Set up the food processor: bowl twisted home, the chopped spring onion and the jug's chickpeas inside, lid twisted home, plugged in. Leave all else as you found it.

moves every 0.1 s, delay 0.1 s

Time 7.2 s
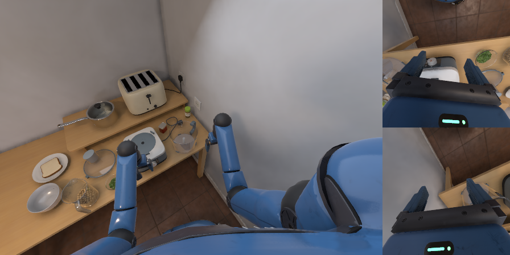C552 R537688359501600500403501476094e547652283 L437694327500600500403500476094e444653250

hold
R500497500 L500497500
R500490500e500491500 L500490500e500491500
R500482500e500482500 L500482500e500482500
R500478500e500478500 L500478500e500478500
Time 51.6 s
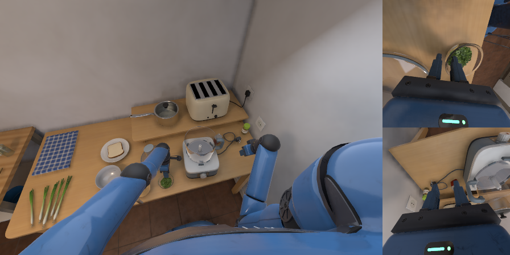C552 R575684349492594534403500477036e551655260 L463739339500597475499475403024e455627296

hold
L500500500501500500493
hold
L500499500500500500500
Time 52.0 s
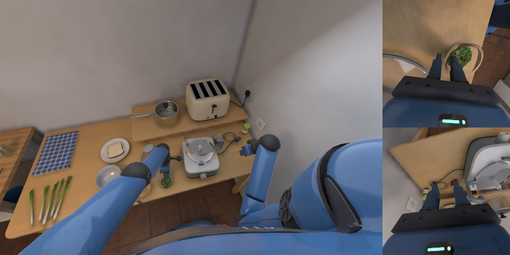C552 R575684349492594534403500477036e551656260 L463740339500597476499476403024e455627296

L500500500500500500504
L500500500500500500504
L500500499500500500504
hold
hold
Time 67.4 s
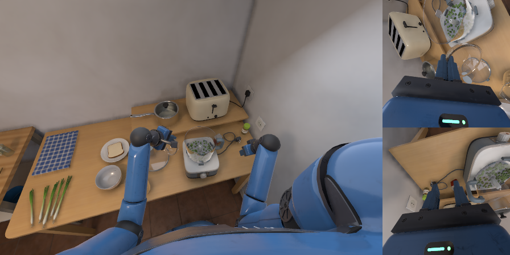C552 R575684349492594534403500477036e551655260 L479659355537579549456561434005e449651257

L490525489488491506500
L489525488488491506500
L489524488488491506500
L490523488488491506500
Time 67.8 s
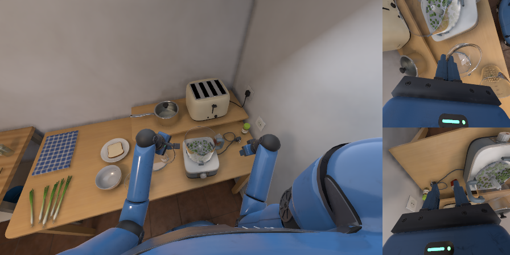C552 R575684349492594534403500477036e551655260 L474671350523590537462543418005e450652257

L491523489488491506500
L490523488488491506500
L490522488488491506500
L490523489487491505500
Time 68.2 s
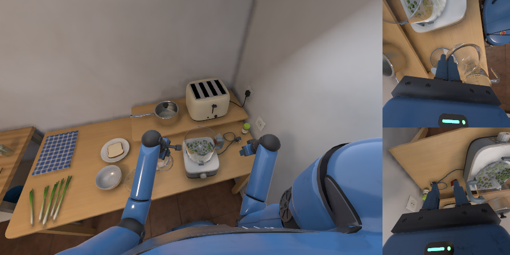C552 R575684349492594534403500477036e551655260 L470681345510597522471524407005e451651258

L491525490487491505500
L492530492487491504500
L493534494487492503500
L494538496486492502500
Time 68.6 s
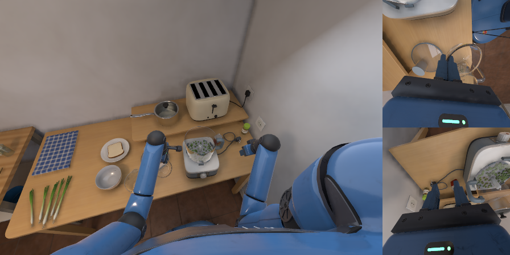C552 R575684349492594534403500477036e551655260 L466694341501600503484503401005e451650261

L495541497486492502500
L496538498488493501500
L496532497490494501500
L497522498493496501500
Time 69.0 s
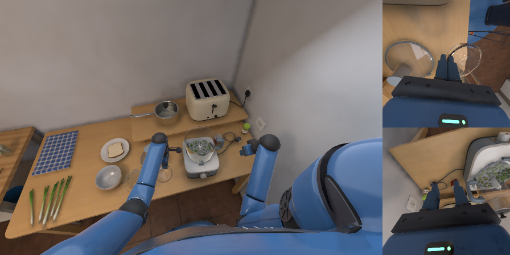C552 R575684349493594534403500477036e551655260 L464711340500598482495482402005e452646270

L498513499496498500500
L499505499498499500500
L500501499
hold
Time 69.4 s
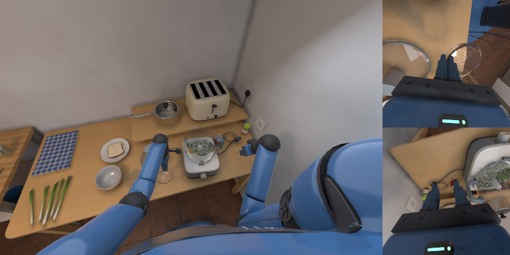C552 R575684349492594534403500477036e551655260 L463717339500597477499477403005e452643276

hold
hold
R500504500e500504501 L500504500e500504501
R500512500e500512501 L500512500e500512501
R500520500e500519500 L500519500e500518501
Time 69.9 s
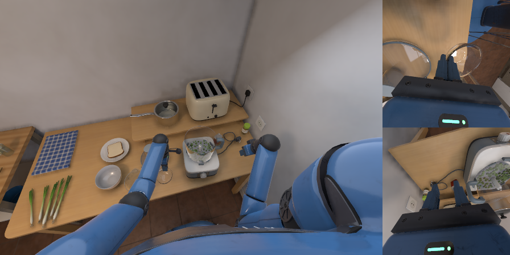C552 R575684349492594534403500477036e551655260 L463717339500597477499477403005e452643276

R500524500e500521499 L500524500e500520502
R500525500e500521499 L500524500e500519502
R500522499e500520500 L500521500e500519501
R500518499e500520501 L500518500e500520500
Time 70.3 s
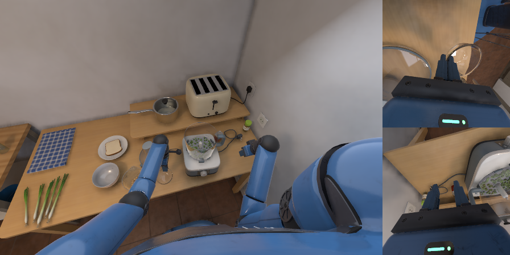C552 R575686349492594533403500477036e551654259 L463719339500597476499476403005e452642276

R500513500500500500500e501520503 L500513500e500521499
hold
hold
L500500499
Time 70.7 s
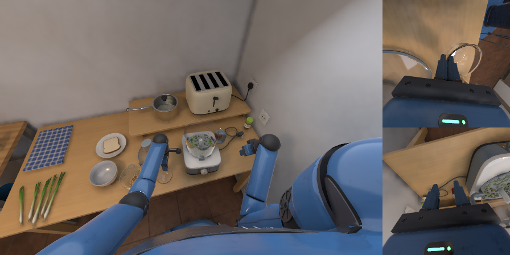C552 R575684349492594533403500477036e552655260 L463717340500597477498477403005e452643276

hold
hold
hold
L500501500
L500504500
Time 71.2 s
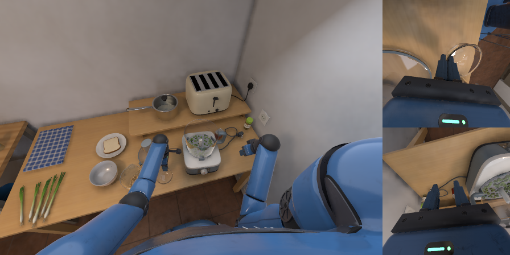C552 R575684349492594533403500477036e551655260 L463717339500597477499477403005e452643276

L500504499
L500504499
L500504499499500501500
L500504500
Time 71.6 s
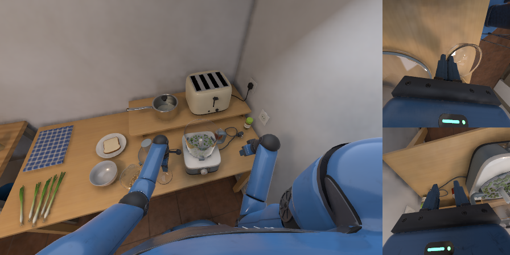C552 R575684349492594533403500477036e551655260 L463719339500597477499477403005e452643276

L500504501
L500504500
L500504499
L500504498
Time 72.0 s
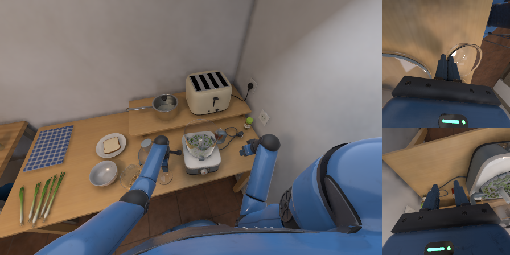C552 R575684349492594533403500477036e551655260 L463721339499597476499476403005e453642277

L500504499
L500499500
hold
hold
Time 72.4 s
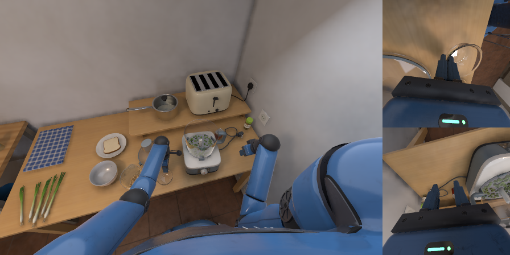C552 R575684349492594533403500477036e551655260 L463722339499597475499475403005e453642278

hold
hold
hold
L500500500500500500515
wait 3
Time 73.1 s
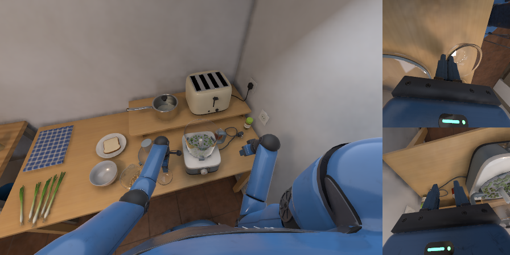C552 R575684349492594533403500477036e551655260 L463722339499597476499476403005e453642278

hold
hold
L500499499500500500503
hold
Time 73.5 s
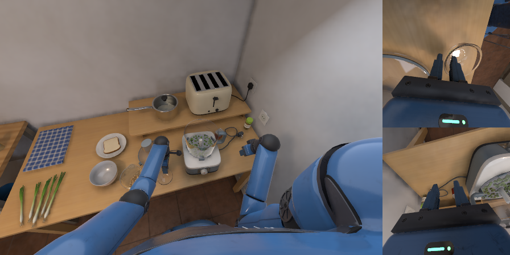C552 R575684349492594533403500477036e551655260 L463722339499597476499476403023e453642278

L500498500
L500494501
L500487503
L500478505
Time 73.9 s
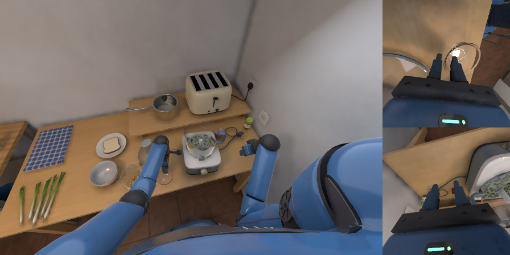C552 R575684349492594533403500477036e551655260 L463720339499597476499476403023e453642277

L497469505501499500500
L489464502501497500500
L482462498502495501500
L477461495502494501500
